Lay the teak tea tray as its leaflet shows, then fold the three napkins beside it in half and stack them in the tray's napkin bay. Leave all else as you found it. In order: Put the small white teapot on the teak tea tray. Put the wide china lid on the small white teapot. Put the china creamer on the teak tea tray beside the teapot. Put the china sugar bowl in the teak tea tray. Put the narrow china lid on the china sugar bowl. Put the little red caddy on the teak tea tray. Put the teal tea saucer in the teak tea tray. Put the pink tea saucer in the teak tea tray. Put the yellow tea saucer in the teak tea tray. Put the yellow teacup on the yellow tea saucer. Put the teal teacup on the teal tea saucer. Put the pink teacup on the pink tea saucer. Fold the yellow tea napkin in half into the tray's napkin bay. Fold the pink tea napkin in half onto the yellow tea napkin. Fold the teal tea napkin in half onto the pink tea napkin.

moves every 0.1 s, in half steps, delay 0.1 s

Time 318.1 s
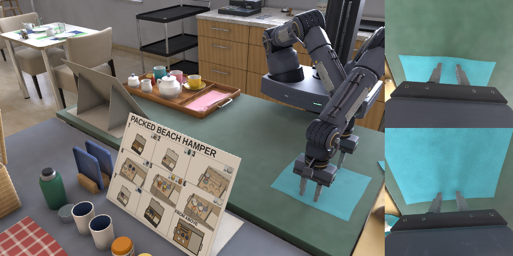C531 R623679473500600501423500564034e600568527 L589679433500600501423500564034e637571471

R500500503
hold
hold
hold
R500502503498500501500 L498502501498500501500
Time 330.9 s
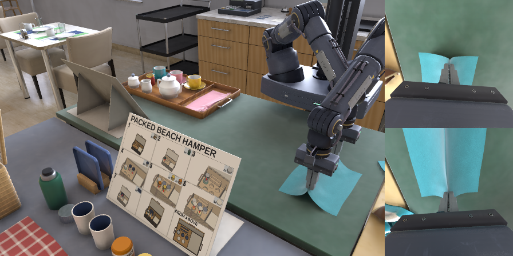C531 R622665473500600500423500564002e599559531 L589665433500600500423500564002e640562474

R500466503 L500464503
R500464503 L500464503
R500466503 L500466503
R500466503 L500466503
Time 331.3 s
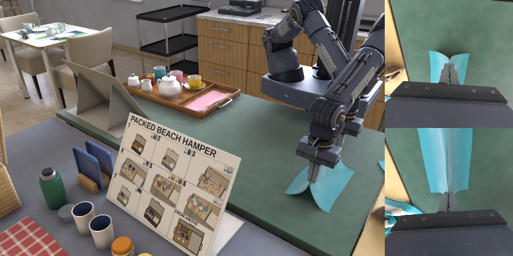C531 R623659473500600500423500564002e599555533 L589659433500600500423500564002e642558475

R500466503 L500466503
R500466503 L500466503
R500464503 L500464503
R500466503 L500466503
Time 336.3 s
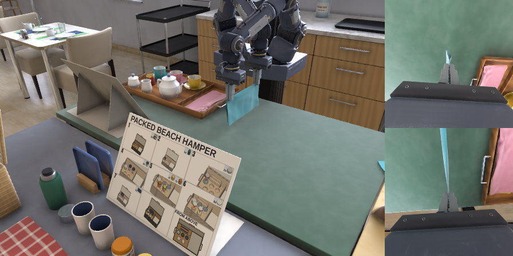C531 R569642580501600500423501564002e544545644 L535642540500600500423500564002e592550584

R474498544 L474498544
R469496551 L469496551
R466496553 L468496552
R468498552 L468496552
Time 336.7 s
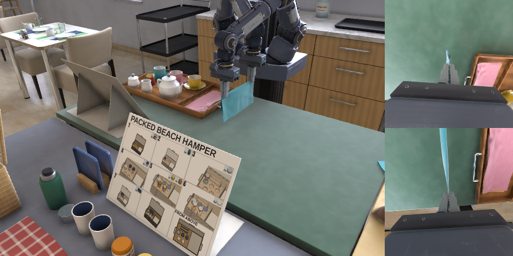C531 R562642590501600500423501564002e540539650 L529642550500600500423500564002e589548587

R468498552 L469498554
R468498552 L469498554
R469496554 L469498554
R470498552 L469496551
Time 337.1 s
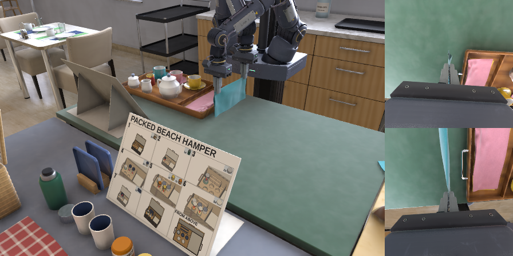C531 R556642600501600500423501564002e535533657 L522642561500600500423500564002e585546591

R471498547 L471496547
R475498539 L477498539
R483498529 L483500529
R491498520 L488498520
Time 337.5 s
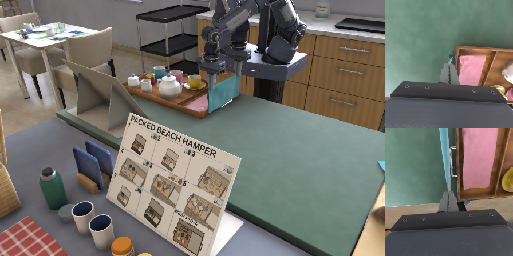C531 R551642607501600500423501564002e532530662 L518642567500600500423500564002e582545594

R494498512 L494498512
hold
hold
hold
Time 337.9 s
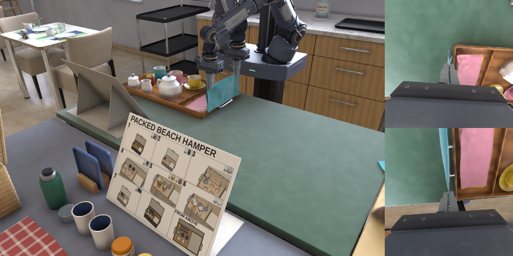C531 R550642608501600500423501564002e532529663 L517642568500600500423500564002e581545595

hold
hold
hold
hold
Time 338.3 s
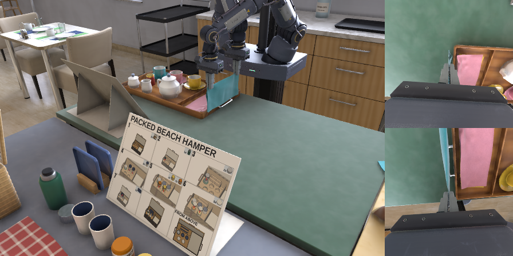C531 R550642608501600500423500564002e532529663 L517642568500600500423500564002e581545595

hold
hold
hold
hold
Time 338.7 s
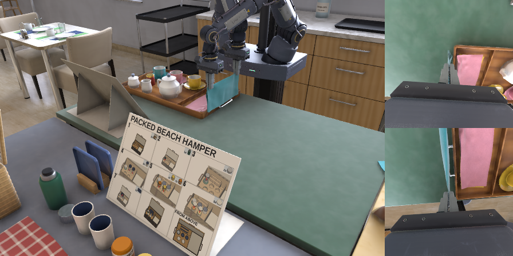C531 R550642608501600500423500564002e532529663 L517642568500600500423500564002e581545595

R498500507 L497498505
R492500512498502501500 L492498512
R485498520 L487498519
R482498525 L483498524
R476498530 L478498530
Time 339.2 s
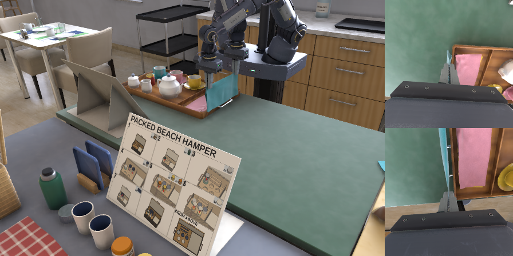C531 R548642612500600499423501564002e531528665 L514642571500600500423500564002e579545596

R472498535 L474498534
R471498537 L471498537500498500500
R471500537501498502500 L471498537
R472500538 L471498537
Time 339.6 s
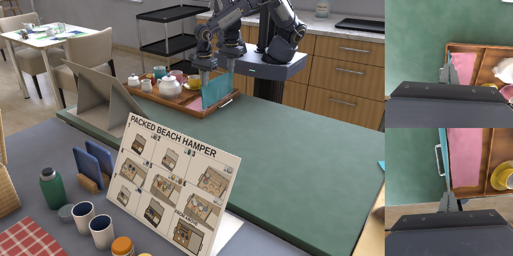C531 R542641618500600499423500564002e527526670 L509642578500600500423500564002e575546599

R472498538 L472498538
R471498537 L472498538
R469498538 L473498537
R470498540 L471498537
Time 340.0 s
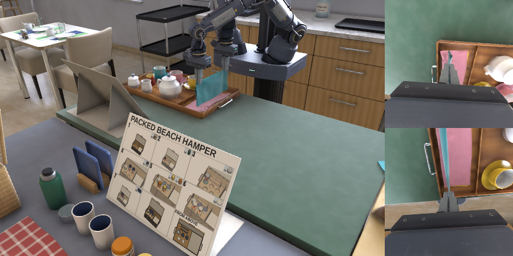C531 R535642626500600500423500564002e524524676 L502641586500600500423500563002e571547603

R472498538 L471498537
R472500535500498500500 L472498535500498500500
R472498535 L474498534
R471498537 L473500537
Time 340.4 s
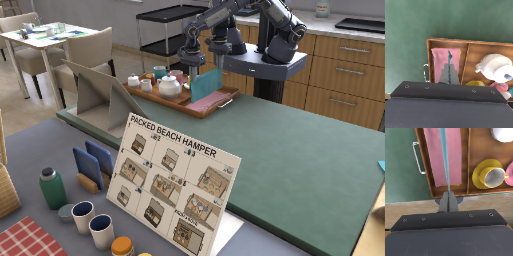C531 R530641632500600500422500563002e521522683 L497641592500600500422500563002e566549607

R472500535 L472500535
R474506531 L474506531
R474514529 L474512529
R478518523 L479516522
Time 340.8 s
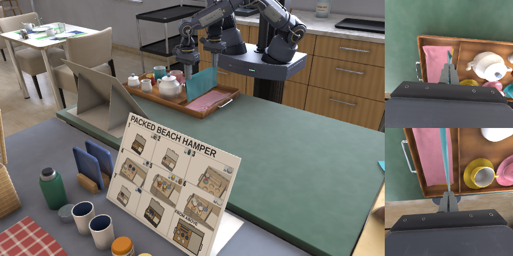C531 R524642639500600499422500563002e518521687 L491642599500600500422501563002e561552610

R484520518 L484518518
R489516512 L489516512
R493512508 L493512508
L498506504
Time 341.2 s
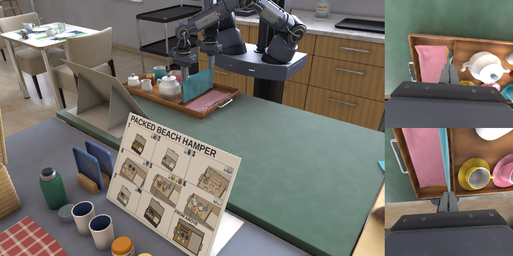C531 R520646643500600500422500563002e516522686 L487646602500600500422500563002e558555612

L501502502501500502500
R509502495503500503500 L507502497504500505500
R515508490505500506500 L515506490505500506500
R520510486508500509500 L521510485506500508500
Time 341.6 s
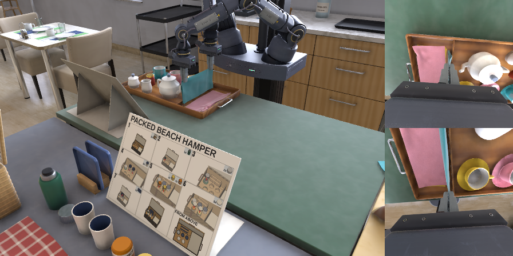C531 R521647642499600501422498563002e518523683 L488647602498600501422498563002e560554610

R520510486508500509500 L521510485508500509500
R520512486509500511500 L520510486509500511500
R520514486509500511500 L520512486509500511500e530498460
R520516486510500512500 L520514486510500512500
